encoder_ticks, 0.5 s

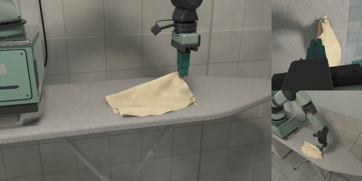R joints 6 53 9 94 -12 34 9, 523 -28 980, 0 0 -100, 1 -100 0, 2. Camera 182 -850 1248, 21 91 -35, 97 -23 -1
2116,2647,2147,3121,1909,2432,2149,2

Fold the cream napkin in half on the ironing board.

2059,2670,2121,3099,1903,2434,2194,0
